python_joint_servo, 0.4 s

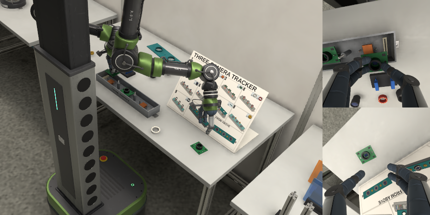R joints 43 -15 101 -39 -80 -96, 246 -472 100, 0 1 -100, 54 84 1, 51, tips 0 -34 146, 12 33 147, -12 34 147. L joints -46 -26 104 -34 -99 -57, 237 147 73, 1 0 -100, 24 97 0, 21, tips 0 18 145, 12 -20 147, -12 -20 146. Torso joints 816. Base. Camera -754 -1090 1123, 58 51 -63, 70 -71 8
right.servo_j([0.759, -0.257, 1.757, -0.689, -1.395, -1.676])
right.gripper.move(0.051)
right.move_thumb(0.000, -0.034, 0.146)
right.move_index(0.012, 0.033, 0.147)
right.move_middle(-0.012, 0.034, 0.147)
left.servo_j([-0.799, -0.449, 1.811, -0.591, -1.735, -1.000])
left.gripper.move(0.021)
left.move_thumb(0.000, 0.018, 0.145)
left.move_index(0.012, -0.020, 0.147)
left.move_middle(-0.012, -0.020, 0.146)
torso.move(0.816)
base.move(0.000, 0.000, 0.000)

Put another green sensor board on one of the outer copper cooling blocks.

right.move_index(0.012, 0.034, 0.147)
left.servo_j([-0.948, -0.442, 1.750, -0.516, -1.766, -0.849])
left.gripper.move(0.007)
left.move_thumb(0.000, 0.009, 0.141)
left.move_index(0.012, -0.012, 0.144)
left.move_middle(-0.012, -0.012, 0.144)
